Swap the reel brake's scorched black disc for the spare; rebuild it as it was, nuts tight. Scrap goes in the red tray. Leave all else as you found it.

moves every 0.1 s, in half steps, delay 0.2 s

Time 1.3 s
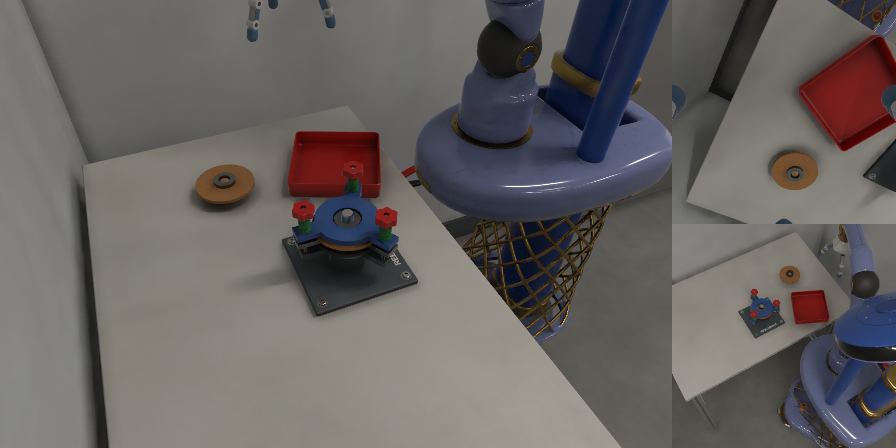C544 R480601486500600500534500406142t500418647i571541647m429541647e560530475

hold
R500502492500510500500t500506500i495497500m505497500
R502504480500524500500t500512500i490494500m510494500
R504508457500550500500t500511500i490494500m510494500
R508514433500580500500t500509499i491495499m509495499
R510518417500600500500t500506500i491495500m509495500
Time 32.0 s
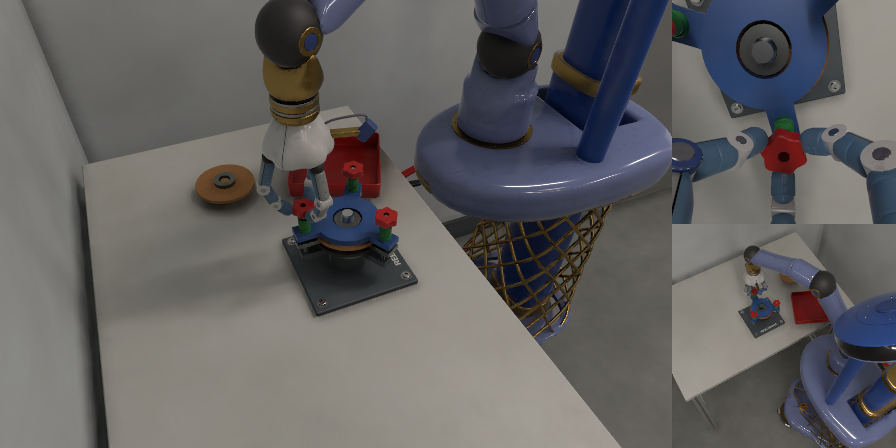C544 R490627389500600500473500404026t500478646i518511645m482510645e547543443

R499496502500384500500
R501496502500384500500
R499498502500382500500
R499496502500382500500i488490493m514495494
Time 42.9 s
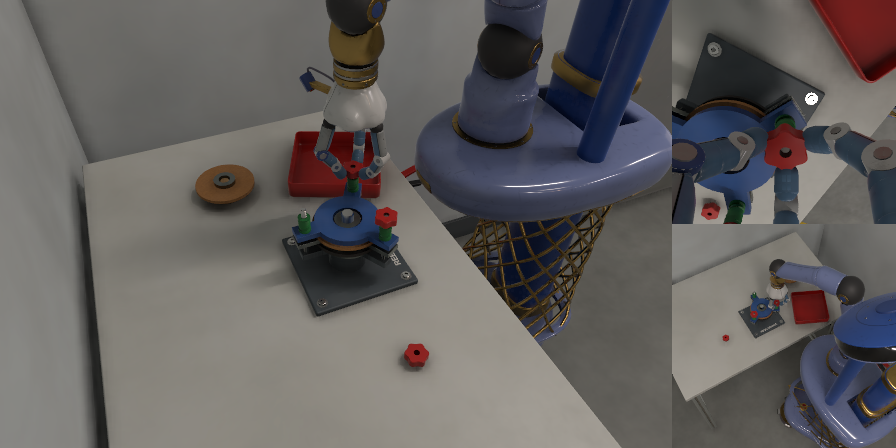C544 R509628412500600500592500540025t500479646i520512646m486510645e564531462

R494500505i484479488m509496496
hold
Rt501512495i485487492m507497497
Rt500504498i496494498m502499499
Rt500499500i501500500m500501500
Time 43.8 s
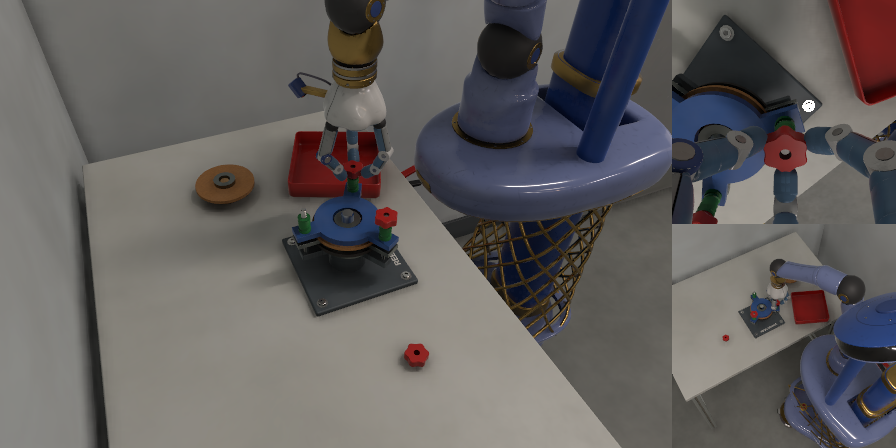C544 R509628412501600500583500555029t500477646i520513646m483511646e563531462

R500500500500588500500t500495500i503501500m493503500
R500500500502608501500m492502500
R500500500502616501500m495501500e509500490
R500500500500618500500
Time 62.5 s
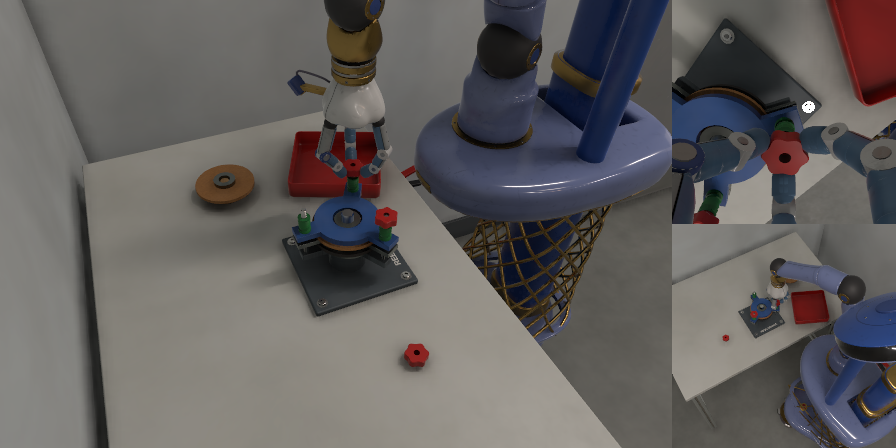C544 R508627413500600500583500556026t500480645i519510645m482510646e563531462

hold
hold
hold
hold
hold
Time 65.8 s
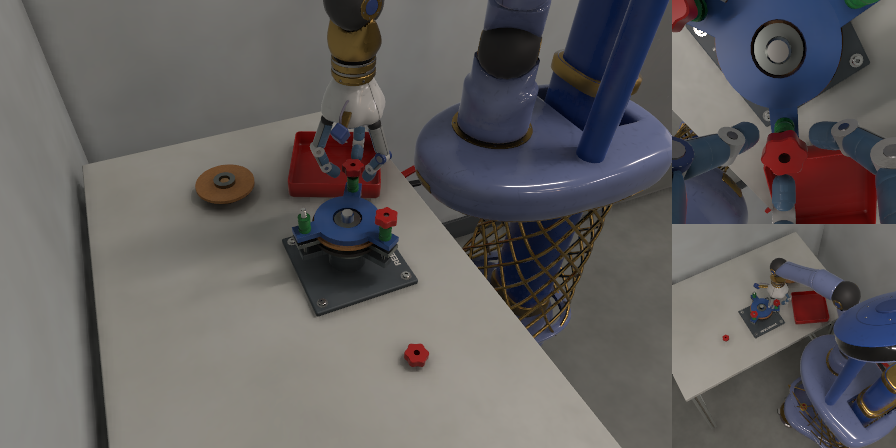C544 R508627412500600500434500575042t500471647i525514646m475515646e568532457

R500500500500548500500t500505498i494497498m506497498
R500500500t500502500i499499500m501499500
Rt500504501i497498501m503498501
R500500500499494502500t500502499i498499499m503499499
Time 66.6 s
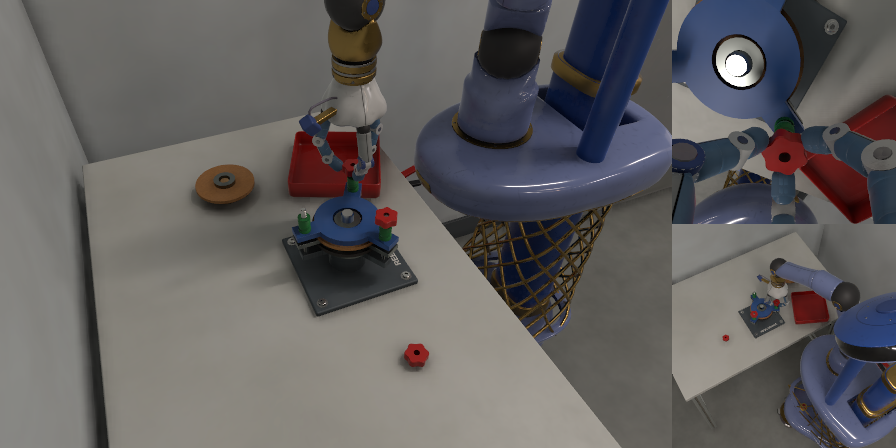C544 R508627413500600501462499592027t500479646i519511646m481510646e569532456

R500498500500384500500i487492493
R500498500500382500500m515494493
R499498502500382500500e499500502
R499498502500382500500
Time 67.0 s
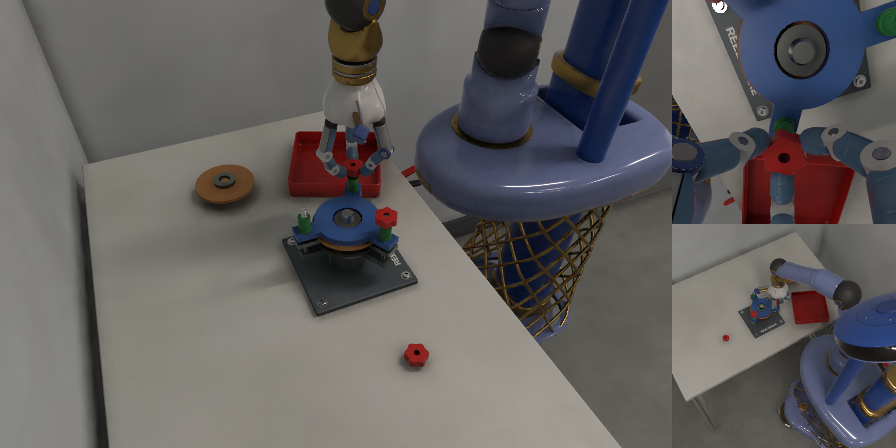C544 R508627412500600500406500534026t500480646i518511645m481510646e568531458

R500496500500382500500
R498496499500382500500
R498496499500382500500
R500496500500382500500
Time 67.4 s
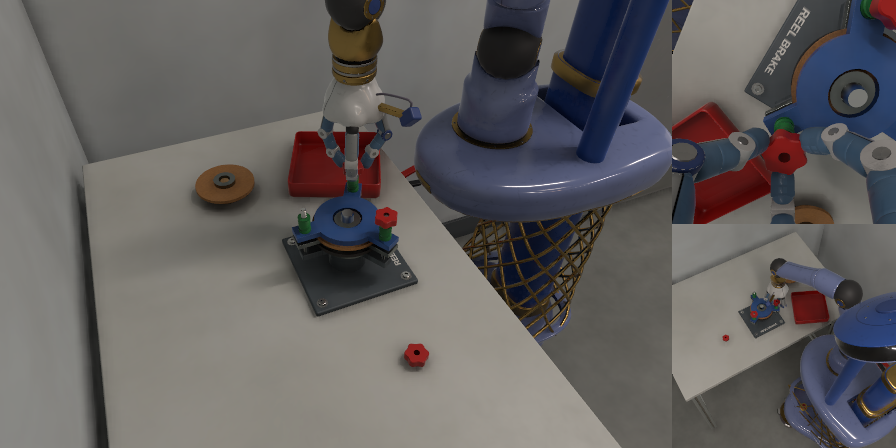C544 R509627412500600500414500448026t500480646i518511645m481510646e567531459

R500496500500382500500
R500496500500382500500
R500496500500384500500
R498496499500384500500
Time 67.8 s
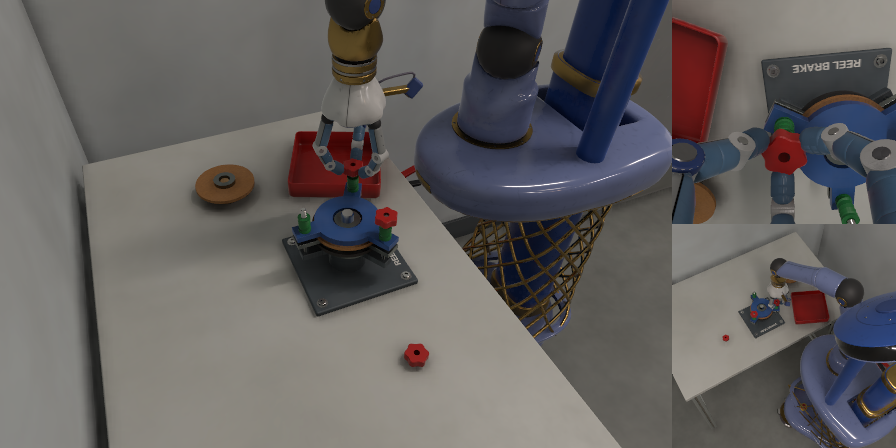C544 R509627413500600500487500401026t500480646i518511645m481510646e566531460

R500496500500382500500
R500496500500382500500i487492493m515495493
R500496500500382500500
R500498500500382500500
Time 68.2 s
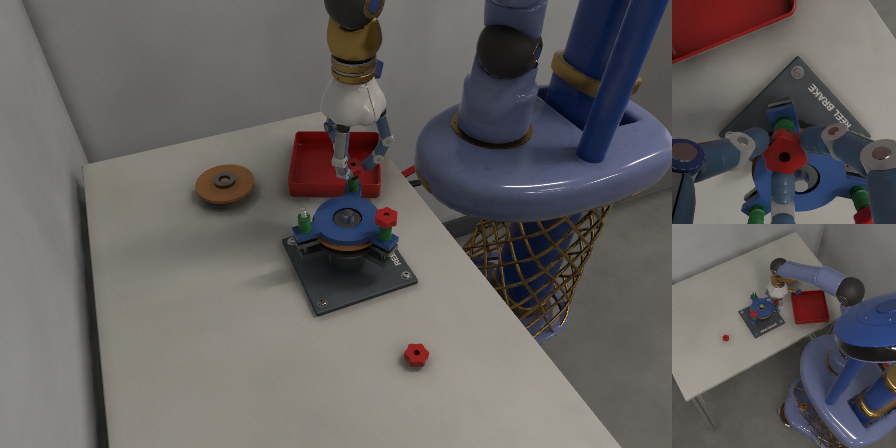C544 R509627413500600500569500428026t500480646i519510645m481510646e565531461

R500500500500382500500
R500500500500384500500
R500500500500398500500e502500499
R499498502500418500500i485493493m513493493
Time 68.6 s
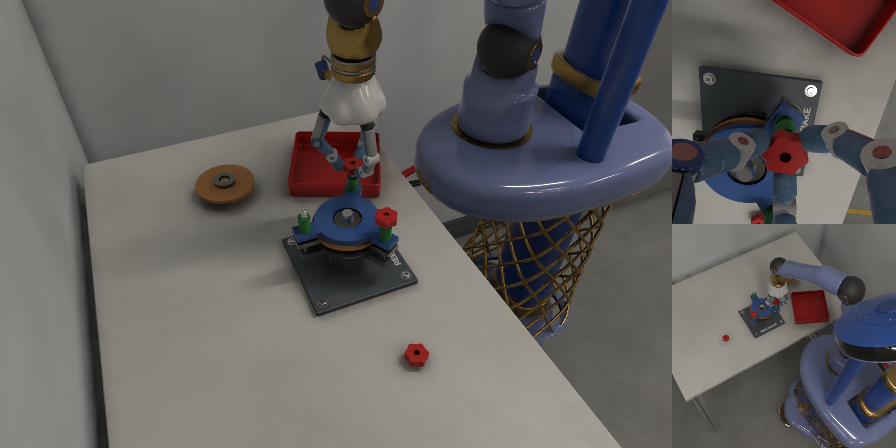C544 R508626413500600500600500509026t500480645i519510646m482511645e564531462

R502492501500452500500
R499486502
R500484500
R500486500
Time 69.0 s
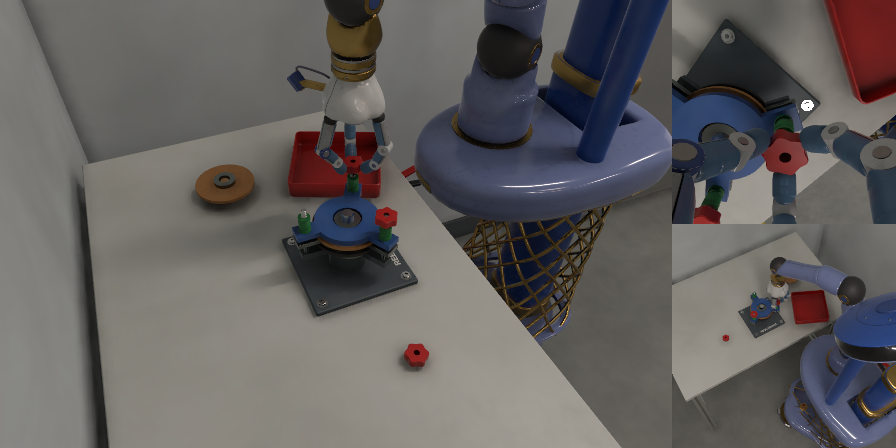C544 R508625413500600500583500555026t500480645i519510646m482511645e564531462

R500490500
hold
hold
Ri485494493
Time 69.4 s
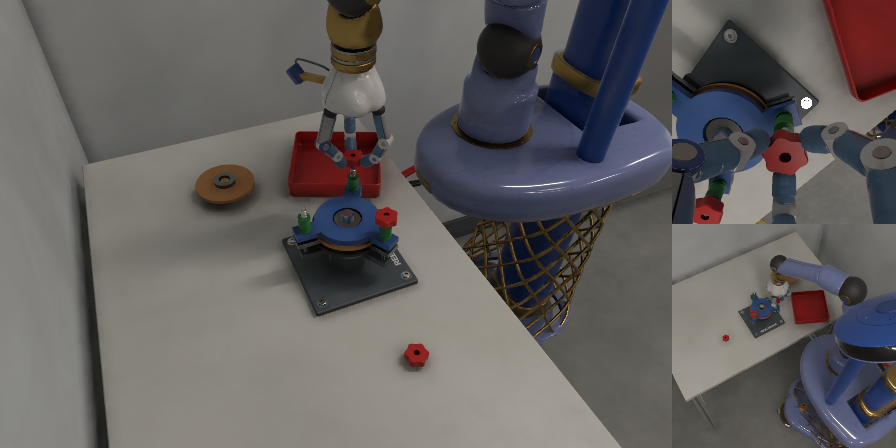C544 R508623413500600500583500555026t500480645i519510646m482511645e565531463

hold
hold
R504494493500512500500
R510488480500528500500
R525490453500548500500
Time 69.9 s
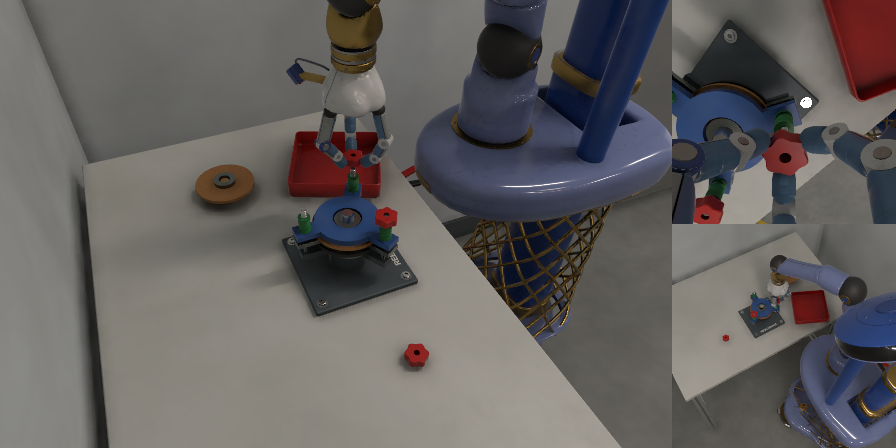C544 R508623413500600500583500555026t500480645i519511646m482511645e565531463

R537494427500564500500
R546498411500576500500
R547500406500582500500
R547500401500584500500
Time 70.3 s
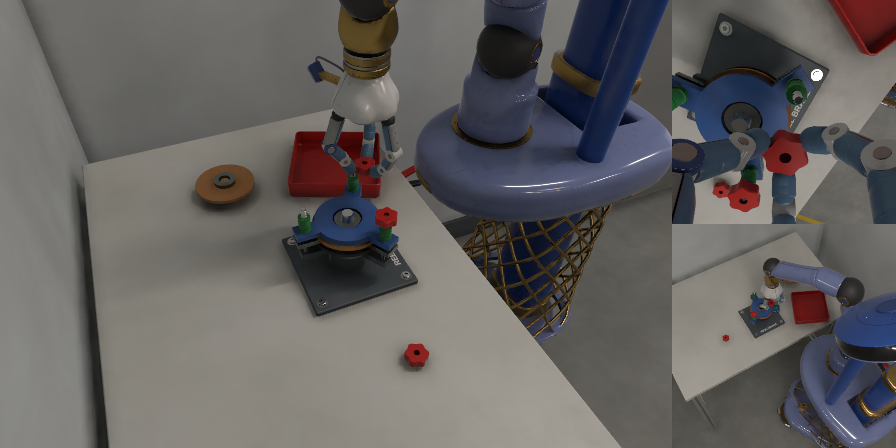C544 R514621403500600500597500524026t500480645i519511646m482511645e565531460

R547500399498586499500
R548502402498586501500
R548502404498586499500e513526435
R546500403498586499500
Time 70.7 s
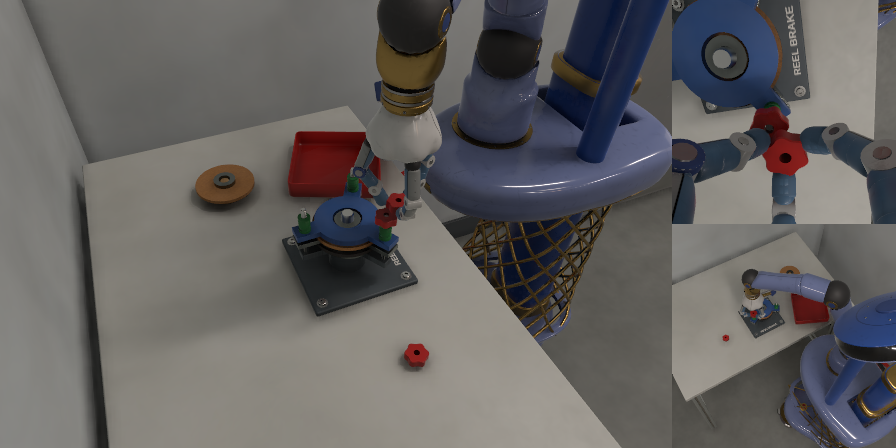C544 R524621382500600501592500462026t500480645i519511646m482511645e564535448

R546502403498586499500
R547510406498590499500
R544522409498598501500
R539544418498606501500
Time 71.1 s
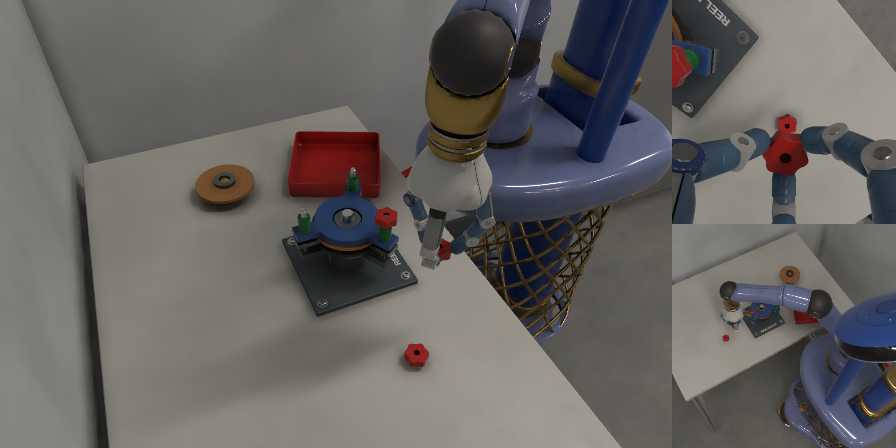C544 R535621360500600501550500414026t500480645i519511646m482511645e567542433

R533564433498608499500
R520576456498596499500
R509576478498578499500
R502560492498552499500e516520482
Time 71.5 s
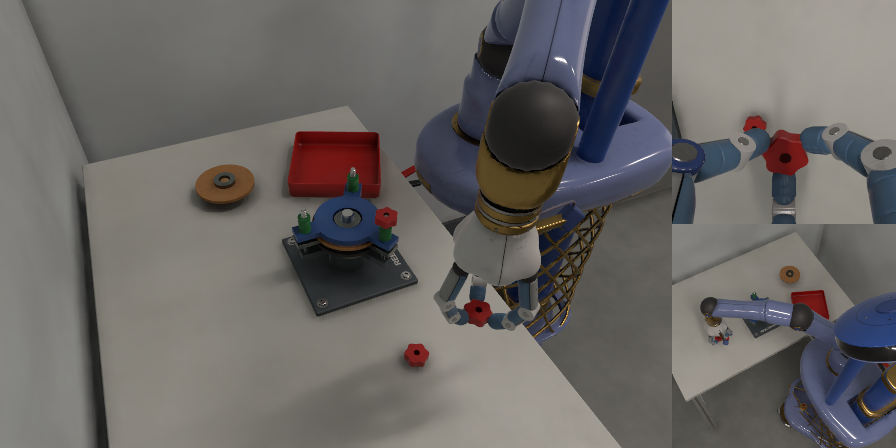C544 R544630342500600501475501403026t500480645i519511646m482511645e571555417

R498544499498528501500e514512489
R498534501498512501500
R498526501
R498514501
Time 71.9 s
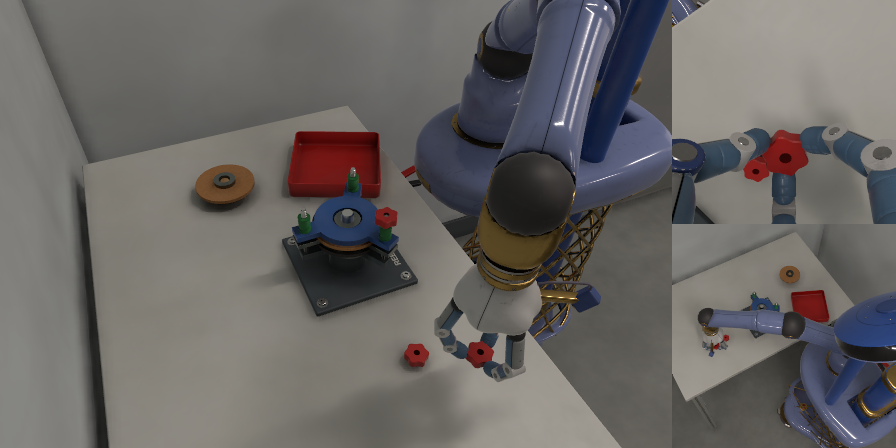C544 R545644339500600500438500422026t500480645i519511646m482511645e575561412

hold
hold
R500500500t500509496i484494492m514494493
hold
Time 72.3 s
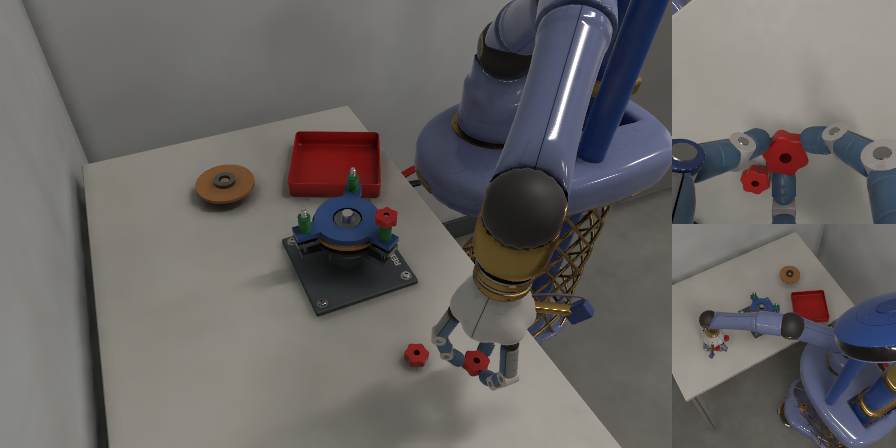C544 R545648339500600500436500423026t500480645i519511646m482511645e574561412

hold
R500510500
R499522502
R499540502
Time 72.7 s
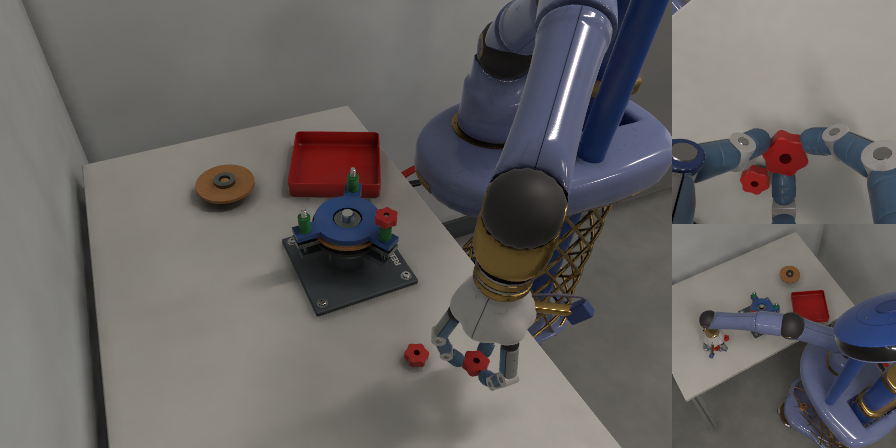C544 R545648339500600500437500423026t500480645i518511645m481511645e574561412

R500552500t500506497i489495495m512496495
R502544501t500502499i496498498m504498498
R501528502t500499500i501500500m499500500
R500512500t500499500i501501500m499501500
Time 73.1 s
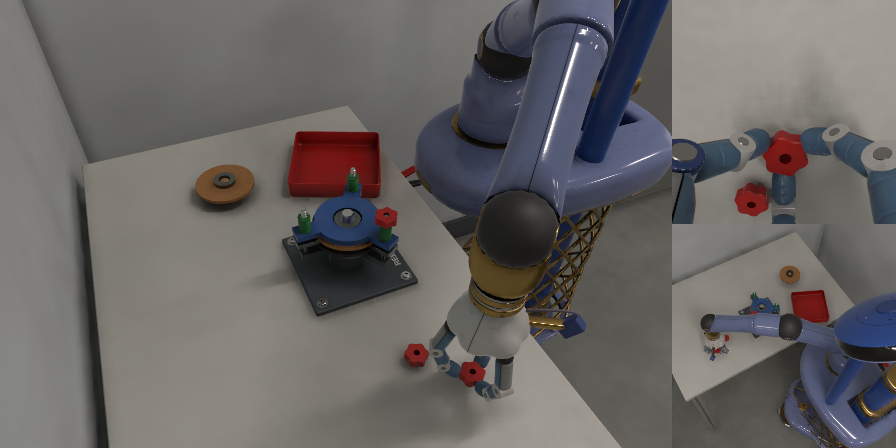C544 R545656339500600500437500423026t500480645i518511645m481511645e574564410

Rt500498500i501501500m499501500
R500500500t500498500i502501500m498501500
Rt500494500i505503500m495503500
Rt500493501i505503501
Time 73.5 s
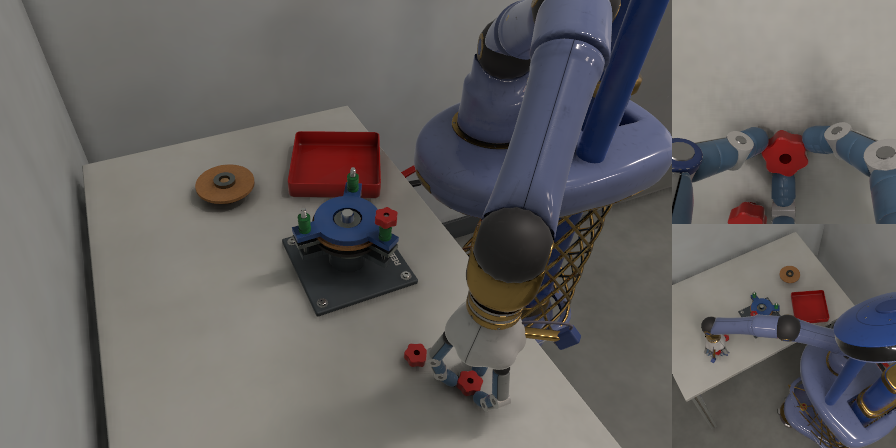C544 R545660339500600500437500423030t500478645i520512646m479512646e574565409

Rt500494501i504502501m496503501
R500496500t500496501i503501501
R500488500
R500474500500502500500t500499500i500499500
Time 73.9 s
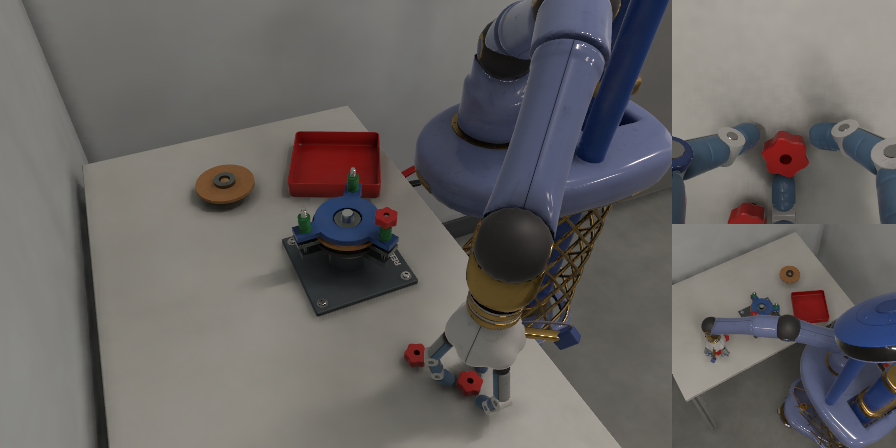C544 R545660339500600500437500423042t500471646i525515646m475514646e574565409

R500454500500516500500t500504499i495497498m505497498
R500434500500536500500t500501500i499500500m501499500
R500416500500564500500t500504499i495497498m506497498
R498404501500588500500t500499501i502501501m499501501
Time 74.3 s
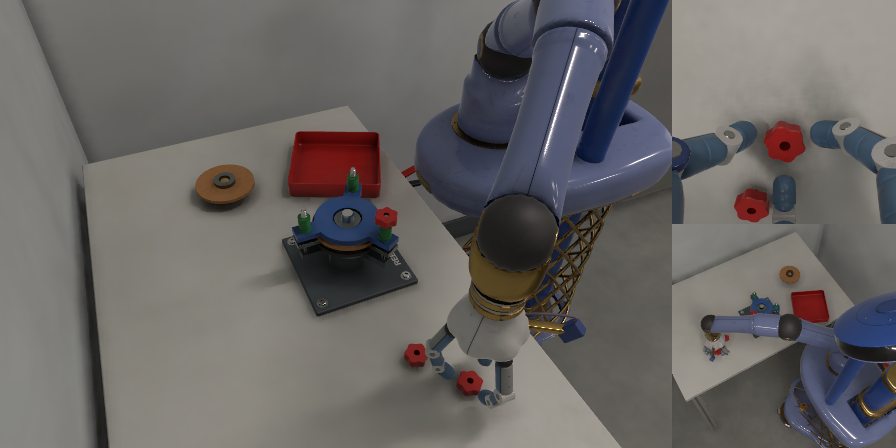C544 R545654339500600499433499426043t500470646i525514646m475515646e574563410

R495408511501600498500
R487416523502606499500m497501501
R480430538502606501500e517476520
R473446548500606500500e520472525
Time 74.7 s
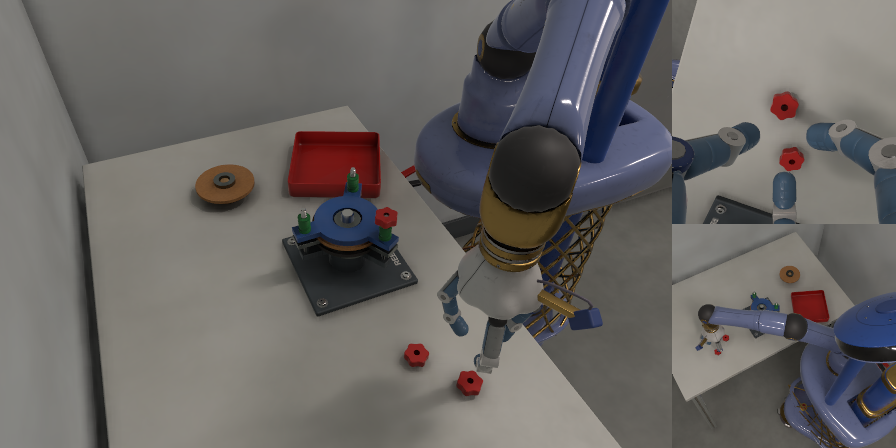C544 R544635340500600499403500478040t500471647i524514646m477514646e577558414

R464462562500606500500
R457476575502606501500
R454488584502602501500
R451496592502600501500
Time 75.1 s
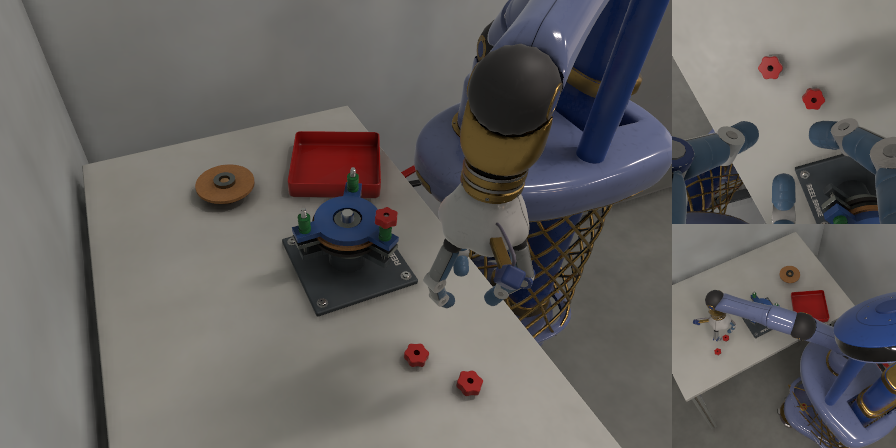C544 R538622350500600499417500555042t500471647i525514647m475514646e581551420

R451500592502600501500
R452502590502596501500e510482524
R457502581502586501500e509488517
R463502568502574501500e505492512
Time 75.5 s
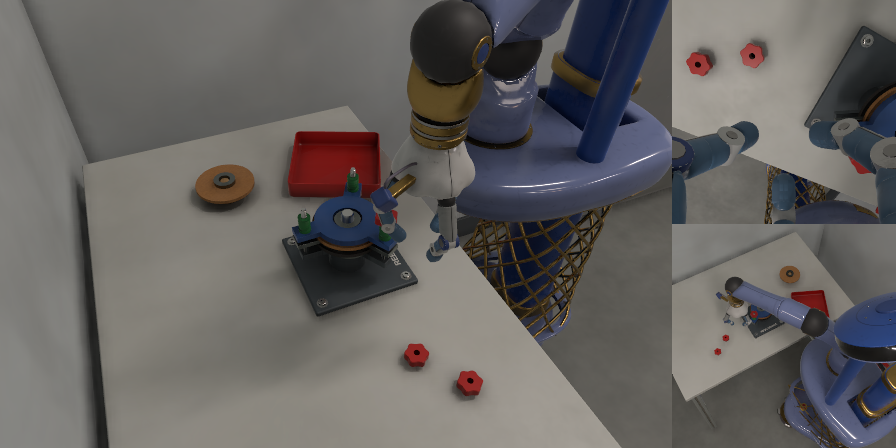C544 R528621370500600500479500598042t500471647i525514647m475514646e583544429

R473504546502550501500e503496505
R486508525502526501500
R495506509502510501500
hold
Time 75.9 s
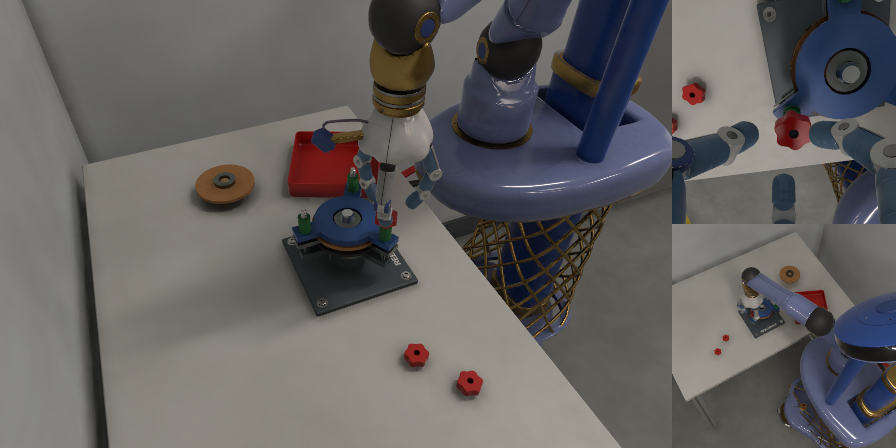C544 R520621384500600500533500594042t500471647i525514647m475514646e584542432

R500500500500500500500
hold
R500502500
R500512500
R500522500t500504500i498499500m502499500
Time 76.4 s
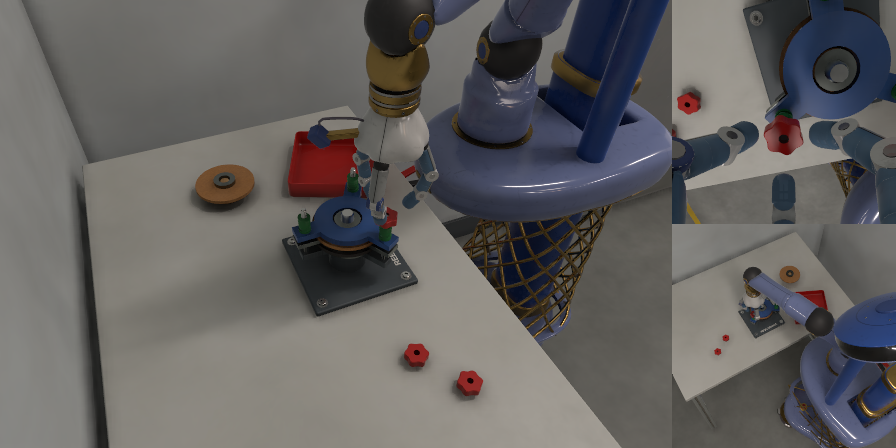C544 R519622385500600500538500593042t500471647i525514647m475514646e584542432

R500526500t500509500i493496500m507496500
R500524500t500513500i490494500m510494500
R500514500t500512500i489494500m510494500
Rt500503498i497499498m503499498
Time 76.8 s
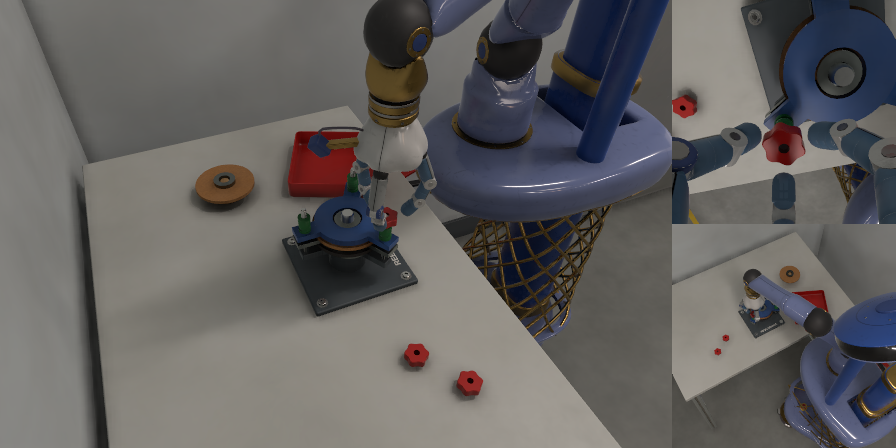C544 R519626385500600500538500593037t500475647i523513647m477513646e584543431

R500502500t500509495i491495494m510494494
R500504500500498500500t500515491i484490489m518489489
R500502500500482500500t500516492i482489490m519488489
R500500500500460500500
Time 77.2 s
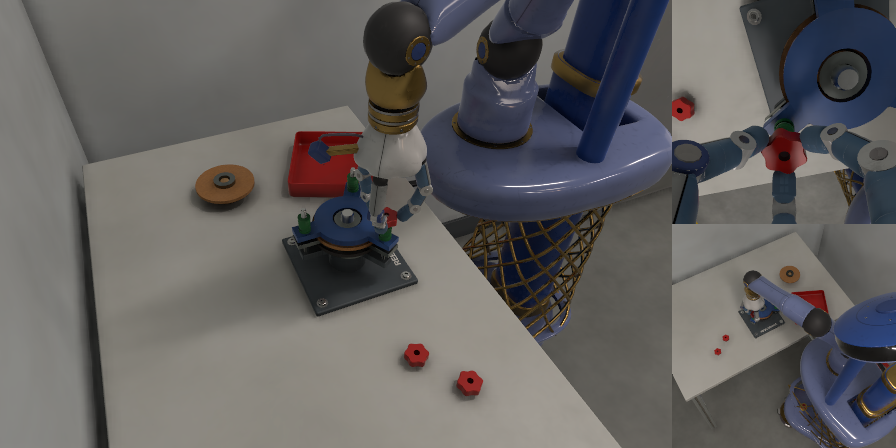C544 R519628385500600500538500593027t500479647i519511646m481511646e584543430

R500500500500428500500
R502500501500400500500i485487491m520491489
R502498501500390500500i487484491m521494490
R500498500500388500500i490480491m522499491
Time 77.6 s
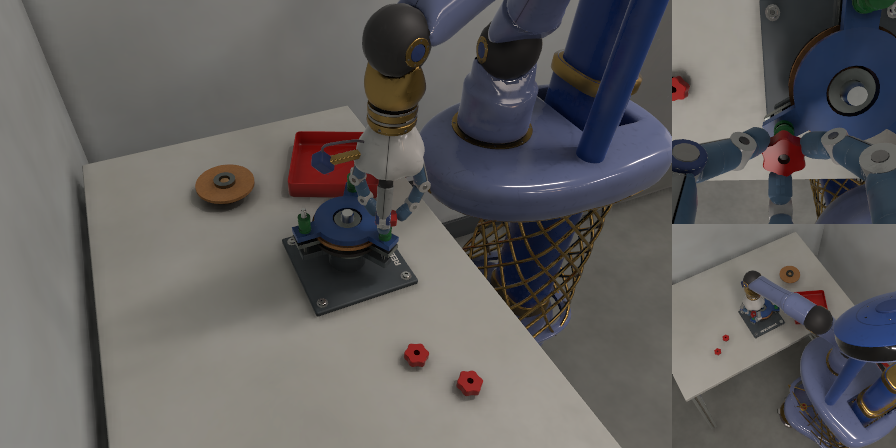C544 R519628385500600500508500600026t500480646i515514645m480507646e581542432

R499498502500388500500i493476491m523503491e483490516
R499498502500388500500i493475491m523504492
R499498498500386500500
R497498497498388499500i486480490m518498492
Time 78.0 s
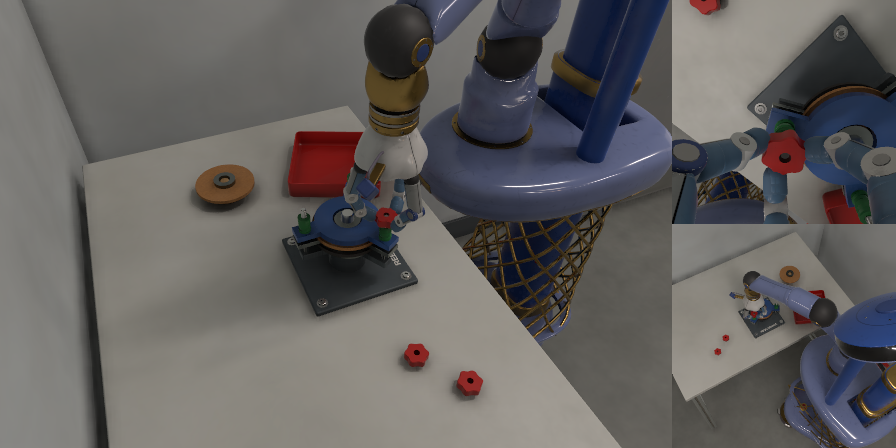C544 R519628385500600500431500573025t500480646i515515645m481505645e577539436

R497500495498388499500
R498500493500388500500
R500498494500388500500
R500498494501388498500e490500505
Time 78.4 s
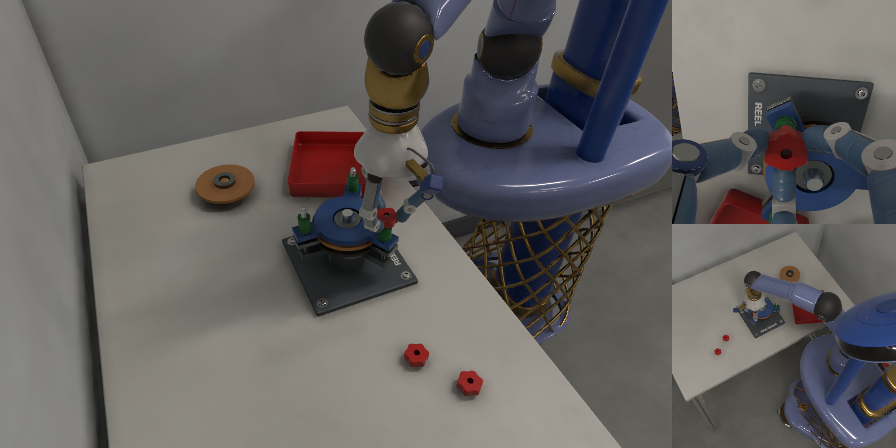C544 R519628386500600500400500496025t500480646i520512646m484509645e573537441

R502500494501388498500
R504500495500390500500
R505498497500390500500i484481489m515497493
R505500497500388500500
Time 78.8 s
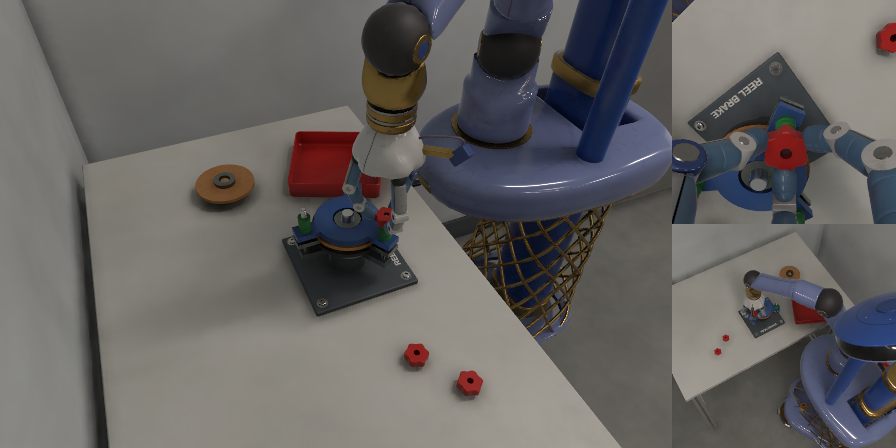C544 R519628386500600500437500422025t500480646i520511646m485509645e569537442

R505500497501388498500
R506498500501388498500
R506500500500388500500
R506500502500390500500e496498505
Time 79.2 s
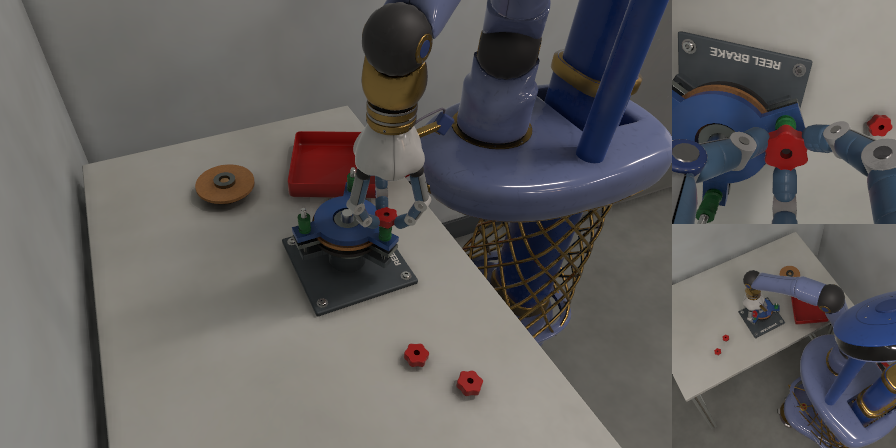C544 R519628385500600500517500401025t500480646i520511646m485509645e566536445

R505498504500390500500
R505500504502388501500
R503500505502388501500
R503500505500388500500t500516492i484481488m514497493
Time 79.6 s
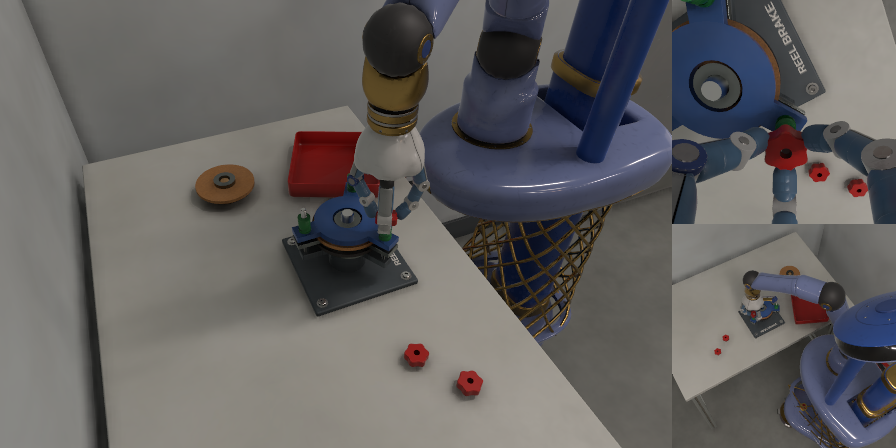C544 R519628385500600499585500447025t500480646i520511646m485509645e564536446

R500500506500390500500
R500500506500392500500m513497494
R498500506500408500500
R496500505500430500500
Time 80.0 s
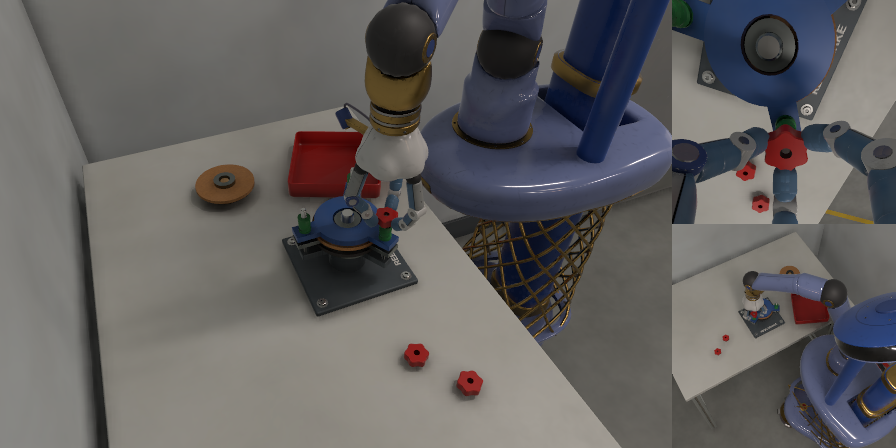C544 R520628385500600500596500529025t500480646i521511646m485510645e562536448

R494500505500460500500
hold
Rm512497494
hold
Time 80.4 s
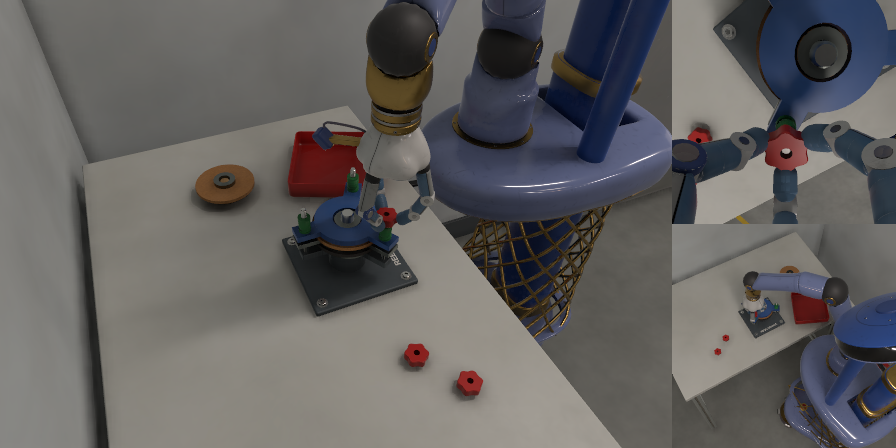C544 R520628385500600500567500574025t500480646i521511646m485510645e560536449

Rt500512494i487485492m509498496
R495500503t500504498i496495498m503499499
Rt500499500i501500500m499500500
Rt500499500i501500500m499501500
R497500503500506500500t500498500i502500500m499501500
R498500501500532500500t500498500i502501500
R499500502500562500500t500494500i504502500m497503500e511502491
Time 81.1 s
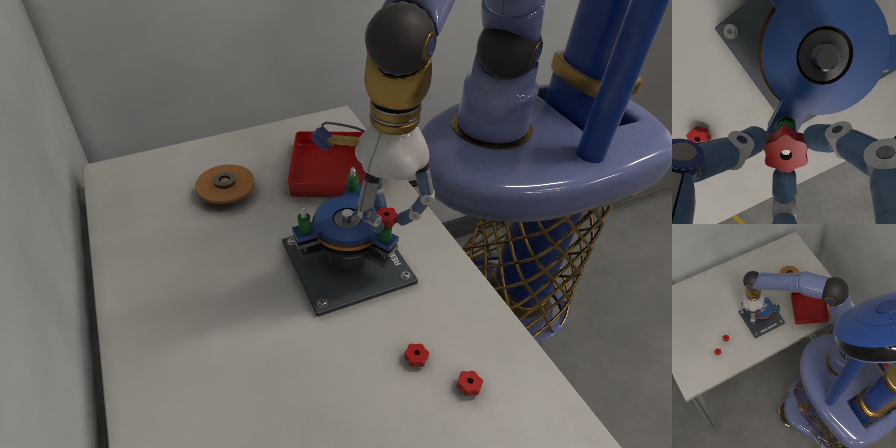C544 R520628385500600500567500575029t500478646i522512646m482511646e560536450

R499500502501588498500t500494500i503502500m494503500
R500500500501608498500t500496500m493502500
R500500500502616501500m496501501
R500500500502618501500
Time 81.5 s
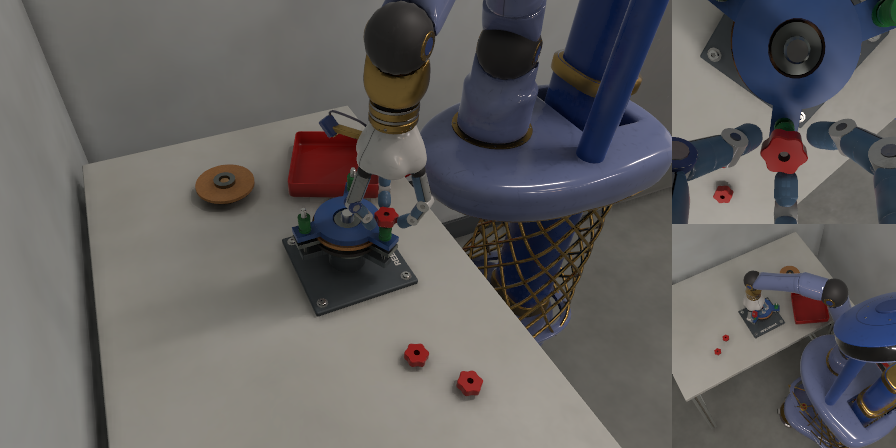C544 R519628385500600500591500540038t500473646i525513646m479514646e562536449

R500500500500616500500
R500500500500616500500
R500500500500618500500e516500488
R500500500500618500500
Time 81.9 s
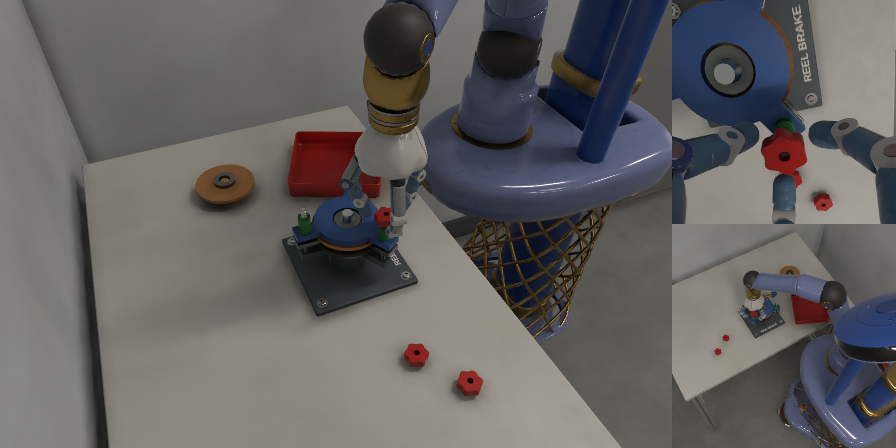C544 R519628385500600500589500455042t500471646i525514646m475515647e564536447

R500500500500616500500
R499500502500616500500
R500500500500618500500
R500500500500618500500
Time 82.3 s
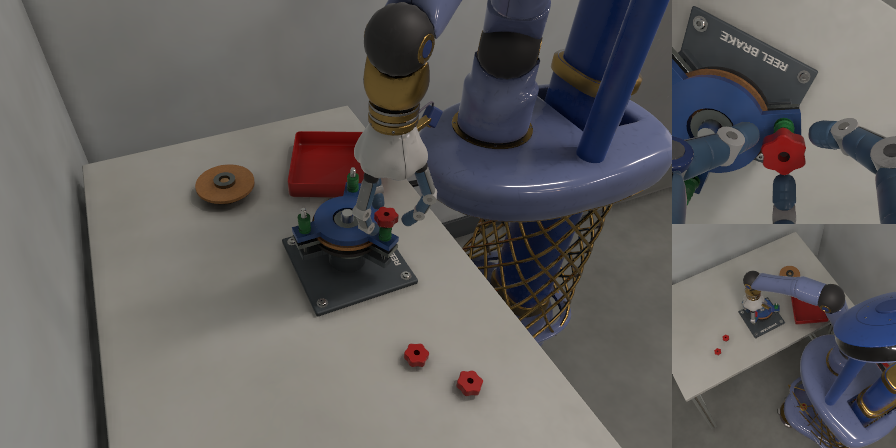C544 R519628385500600500521500402042t500471646i525514646m475515647e567536445

R500498500500618500500e517504486
R500498500500616500500
R500500500500616500500
R500500500500618500500
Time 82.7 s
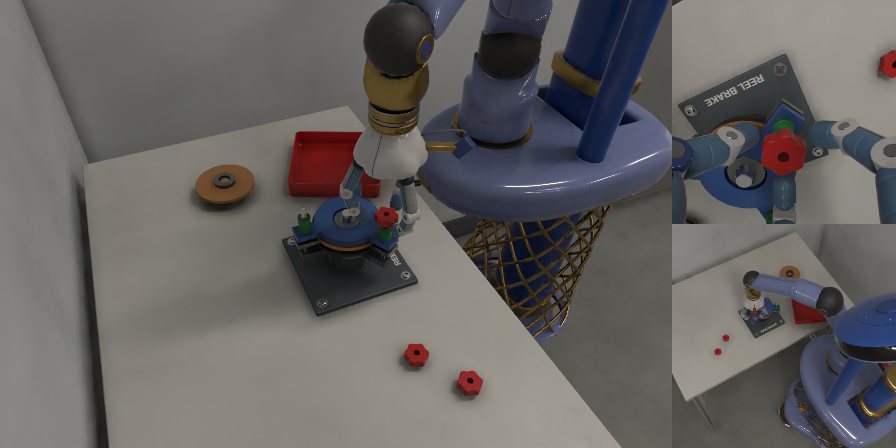C544 R519628385500600500436500423042t500471646i525514646m475515647e569537443

R500500500500618500500
R500500500500618500500e522506484
R500500500500616500500
R500498500499616502500
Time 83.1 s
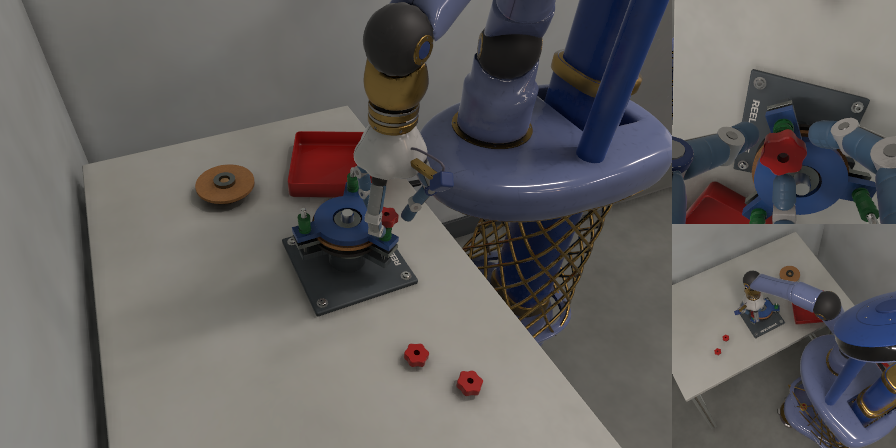C544 R519628385500600500400500501042t500471646i525514646m475515647e572538440

R499500502499618502500
R500500500500614500500t500502500i498499500m502498500
R500500500500596500500t500508500i493497500m507495500e521512479
R500500500500574500500t500504500i497499500m503498500
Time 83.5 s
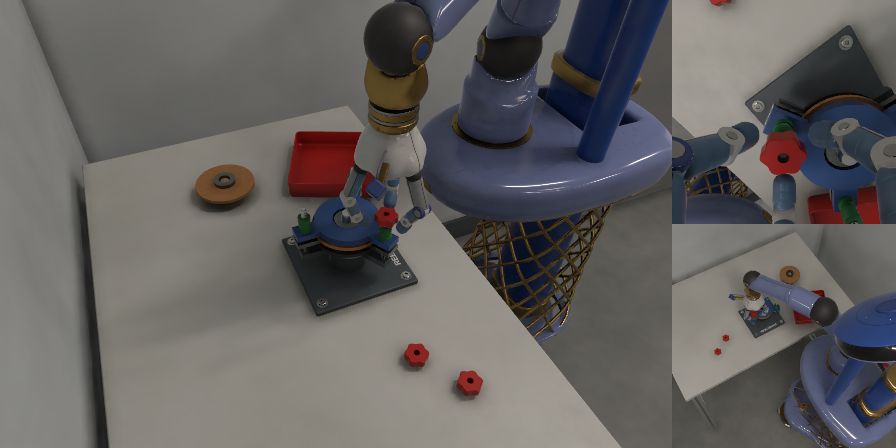C544 R519628385500600500438500578042t500471646i525514646m475515647e577539437

R502500501500542500500t500504499i494497498m506497498
Rt500509496i488493495m512493494
Rt500513495i483490493m517490492
R500498500500494500500i485491493
